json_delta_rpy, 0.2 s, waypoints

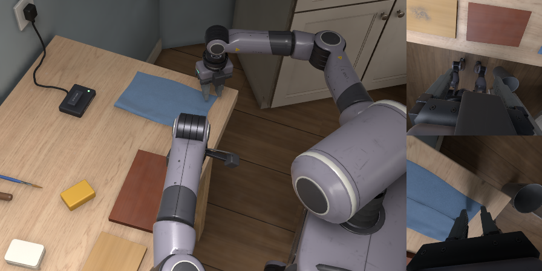R 480 -429 33, 0 0 -100, -76 -65 0, 30. L 403 -11 190, 0 0 -100, 0 -100 0, 94. Camera 217 584 1215, 16 -58 -80, -94 -34 6

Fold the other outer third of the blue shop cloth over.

{"right": {"position": {"x": -0.3, "y": -4.0, "z": -3.0}}, "left": {"position": {"x": -0.1, "y": -0.1, "z": 0.0}}}
